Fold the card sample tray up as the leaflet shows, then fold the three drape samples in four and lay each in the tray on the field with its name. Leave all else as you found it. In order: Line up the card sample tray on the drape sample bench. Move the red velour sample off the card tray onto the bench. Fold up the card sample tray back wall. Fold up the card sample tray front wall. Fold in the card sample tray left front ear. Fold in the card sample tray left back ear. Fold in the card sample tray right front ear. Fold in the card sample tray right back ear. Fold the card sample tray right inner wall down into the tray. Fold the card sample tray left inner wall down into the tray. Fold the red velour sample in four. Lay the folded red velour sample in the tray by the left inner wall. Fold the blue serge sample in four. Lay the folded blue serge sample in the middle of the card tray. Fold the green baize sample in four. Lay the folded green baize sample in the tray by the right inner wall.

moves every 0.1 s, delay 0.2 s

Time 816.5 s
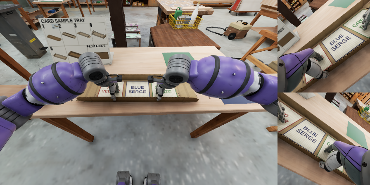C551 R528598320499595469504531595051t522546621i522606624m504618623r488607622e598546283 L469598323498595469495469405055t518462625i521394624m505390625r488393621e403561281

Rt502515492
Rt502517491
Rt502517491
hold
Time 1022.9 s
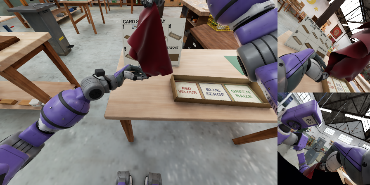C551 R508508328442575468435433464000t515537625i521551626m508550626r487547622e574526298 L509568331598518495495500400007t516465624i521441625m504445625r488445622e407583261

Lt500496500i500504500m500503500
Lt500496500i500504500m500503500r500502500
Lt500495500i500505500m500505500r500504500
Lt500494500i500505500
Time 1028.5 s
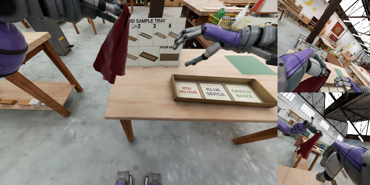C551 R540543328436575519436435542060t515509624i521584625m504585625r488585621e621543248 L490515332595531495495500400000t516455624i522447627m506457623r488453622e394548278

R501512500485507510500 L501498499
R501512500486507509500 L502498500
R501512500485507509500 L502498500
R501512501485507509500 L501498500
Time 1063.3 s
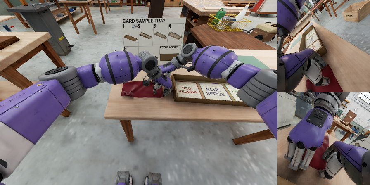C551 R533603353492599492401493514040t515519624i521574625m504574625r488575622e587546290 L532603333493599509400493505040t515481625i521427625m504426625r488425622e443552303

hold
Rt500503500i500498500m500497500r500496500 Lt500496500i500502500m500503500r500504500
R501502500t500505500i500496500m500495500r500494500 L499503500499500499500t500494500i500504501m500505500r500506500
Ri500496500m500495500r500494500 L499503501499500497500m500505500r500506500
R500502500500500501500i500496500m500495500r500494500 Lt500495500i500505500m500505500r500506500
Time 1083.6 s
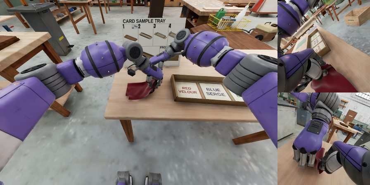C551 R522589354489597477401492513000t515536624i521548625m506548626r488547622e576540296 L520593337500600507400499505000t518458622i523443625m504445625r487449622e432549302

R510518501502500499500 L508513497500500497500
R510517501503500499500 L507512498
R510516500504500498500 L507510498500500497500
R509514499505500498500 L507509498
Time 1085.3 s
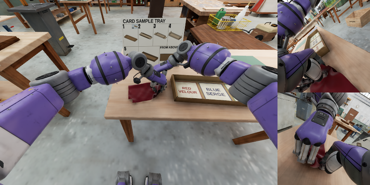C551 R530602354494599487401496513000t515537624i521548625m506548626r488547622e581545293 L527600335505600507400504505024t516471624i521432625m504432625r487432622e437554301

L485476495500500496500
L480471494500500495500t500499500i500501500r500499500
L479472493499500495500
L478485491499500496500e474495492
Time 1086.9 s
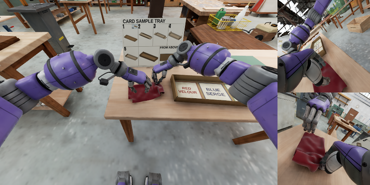C551 R530602354494599487401496513000t515537624i521548625m506548626r488547622e581545293 L503589327517598506402517505040t515481624i521426625m504425625r488425622e409553290

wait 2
L497507499500496502500t500496500i500504500m500504500r500504500
L494513497499491504500t500495500i500505500m500505500r500505500
L493517495499489505500i500505500r500505500
L493516495500489506500t500496500i500504500m500504500r500504500
L493517495500489506500t500494499i500504499m500502500
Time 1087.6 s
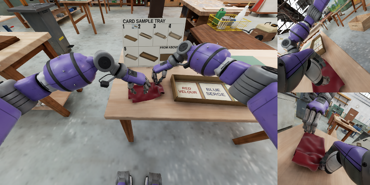C551 R530602354494599487401496513000t515537624i521548625m506548626r488547622e581545293 L502593326513599507401513496032t515477624i521430625m504429625r488429622e407554288

L494516496500489505500t500499500i500501500e496500497
L497514497499492504500t500496500i500503500m500501500
L499512499499495504500t501490498i500506499m500503499
L500512499499498504500t500501500i500499500m500501500
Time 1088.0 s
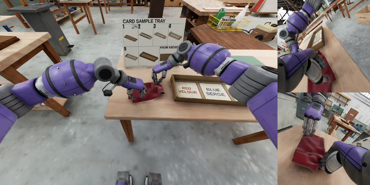C551 R530602354494599487401496513000t515537624i521548625m506548626r488547622e582545293 L499599324505600508402506483025t515472624i521434625m504432625r488432622e406554287

L500511499500498503500
hold
hold
L499502500t500502501
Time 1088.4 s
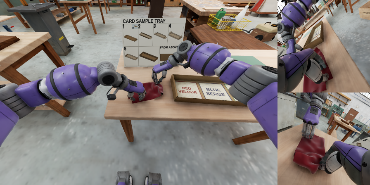C551 R530602354494599487401496513000t515537624i521548625m506548626r488547622e582545293 L498604323499600507403501477023t515472624i521434625m504433625r488432622e407555287

Lt500502501m500499501
Li501498501
Lt500503501i501498501
Li501497501
Lt500500501i500500501m500502500r500502500
L502502500t500496500i500504500m500506500r500505500
L505502501t500495500i500505500r500505500
L507502502t500493500i500506500m500506500r500505500
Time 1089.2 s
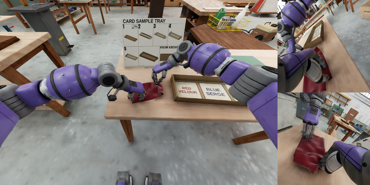C551 R530602354494599487401496513000t515537624i521548625m506548626r488547622e582545293 L498603323499600508403501477022t515472625i521435626m504435626r488434622e407555287

L507502502t500494500i500505500m500506500r500505500
L505502501t500493499i500505500m500506500r500505500
Lt500492499i500505500m500506500r500505500
Li500505500m500505500r500505500
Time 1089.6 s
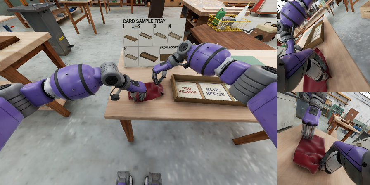C551 R530602354495599487401496513000t515537624i521548625m506548626r488547622e582545293 L501603324499600507403501477010t514467625i521442625m504442626r488440622e409556288

L500502500t500495500i500505500m500505500r500505500
Lt501494500i500506500m500506500r500505500
Lt501492499i500507498m500506499r500505500
Lt501492498i500505499m500502499r500506500
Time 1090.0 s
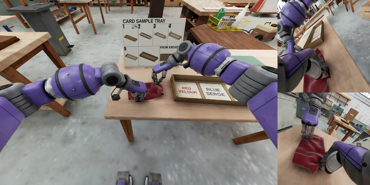C551 R530602354494599487401496513000t515537624i521548625m506548626r488547622e582545293 L501603324499600508403501477001t514463625i521446626m504448626r488446622e409556289

Lt502478492i499512495m500506496
Lt504467485i498517492m500509494
L499499501499501501500t505462481i497521490m501511494
L499494502499502501500
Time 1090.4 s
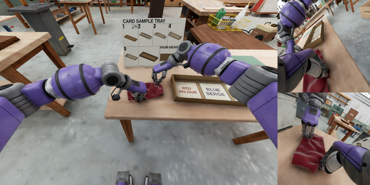C551 R530602354494599487401496513000t515537624i521548625m506548626r488547622e582545293 L501603324499600508403501477000t514461626i522449626m504450626r488453622e409556289

L499489503
L499487502500502500500
L498489503500504500500
L495495506500505500500
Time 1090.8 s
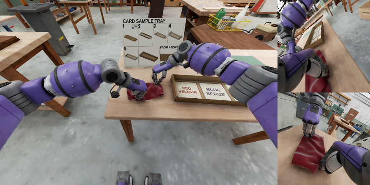C551 R530602354494599487401496513000t515537624i521548625m506548626r488547622e582545293 L501600324498600507402500479000t513459625i521452625m506450625r488453622e409555289

L493500508500506500500
L493502508500506500500
L494502507500506500500
L494502506500507500500
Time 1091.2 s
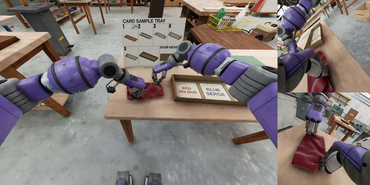C551 R530602354494599487401496513000t515537624i521548625m506548626r488547622e582545293 L499599327499600507401500486000t513459625i521453625m506450625r488453622e409553290

L494502505500505500500
hold
L499501501500501500500
hold
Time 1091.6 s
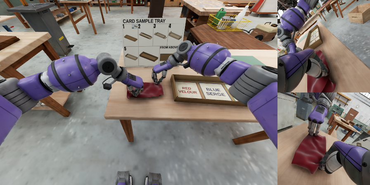C551 R530602354494599487401496513000t515537624i521548625m506548626r488547622e582545293 L496599329499600507400500494000t513459625i521453625m506450625r488453622e409553290

hold
hold
L501494502
L501487504
L502484505
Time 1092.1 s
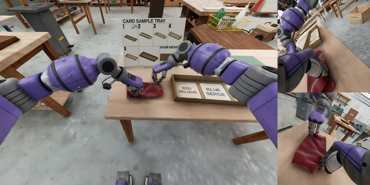C551 R530602354494599487401496513000t515537624i521548625m506548626r488547622e582545293 L497599329499600507400500495000t513459625i521453625m506450625r488453622e409553290

L502484505
L502484504e503489506
L502485504
L502491503
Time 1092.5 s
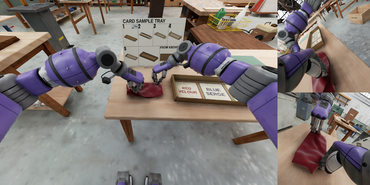C551 R530602354494599487401496513000t515537624i521548625m506548626r488547622e582545293 L497592331499600507400500495000t513459625i521453625m506450625r488453622e410549292

L501497501
hold
hold
hold
hold
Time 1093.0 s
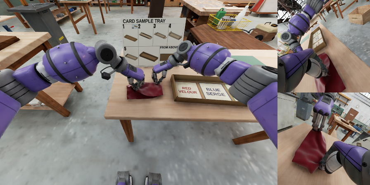C551 R530602354494599487401496513000t515537624i521548625m506548626r488547622e582545293 L498589331499600507400500495000t513459625i521453625m506450625r488453622e410548293

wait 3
L499509498
L498518495
L497523494
L496521495
L497518496
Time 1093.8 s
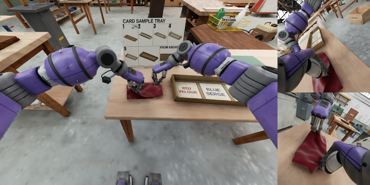C551 R530602354494599487401496513000t515537624i521548625m506548626r488547622e582545293 L497595330499600507400500495000t513459625i521453625m506450625r488453622e409550291

L498514498
L499512500
L499511500
L500507500
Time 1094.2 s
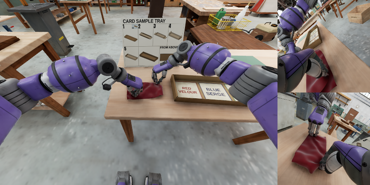C551 R530602354494599487401496513000t515537624i521548625m506548626r488547622e582545293 L496602329499600507400500494000t513459625i521453625m506450625r488453622e409553289

hold
hold
hold
R502502501t504531486i498482491m499490494 L495504500t506466483i498516492m499510495
R503502501t502521491i499491495m498496496r499506501 L492504499t505479491i499505497m499502498r499493501
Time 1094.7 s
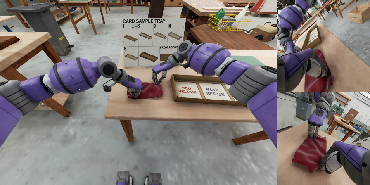C551 R530602354494599487401496513000t515537624i521548625m506548626r488547622e582545293 L496603329500600507400500495000t513459625i521453625m506450625r488453622e409554289

R503502501t500502498i500508500m498510499r499513501 L491504499t503503498i500488501m498489500r499479502
R503501500t500490500i500516501m499518500r500517501 L491504500t502517500i500478501m498484500r500480500
R503501500t500487501i499517500m499517500r501511499 L491502500t502521500i500479500m499481500r501487499
R503500499i500514500r501508499 L492502500i500481499m499485500r501492498
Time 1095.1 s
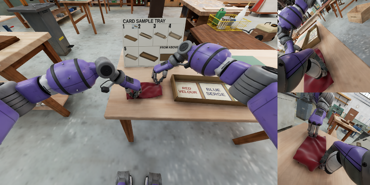C551 R531602354495599487401496513000t515538623i521553625m505554624r487556623e582545293 L494603328500600507400500495000t514459623i521446625m505444625r487440623e407554288

Rt500496501i500506500m499503500r500505499 Lt500506500i500486499m499489500
Ri500501500 Lr500497500
hold
Ri500499500 Lt500496500i500494501m501497500
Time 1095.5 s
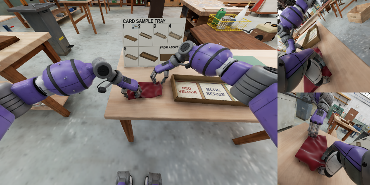C551 R532602354495599487401496513027t515526625i521568625m504567625r488567621e582545292 L491604328500600507400500495039t515478624i521424624m503425625r488428621e405554286

Lt501489498i500502501m501501500
R500497500 L500498500t501482496i500508500m501505499
R500490501 L500492500t502478493i500513499m500507499
R500483501 L499486501t501486496r500501500
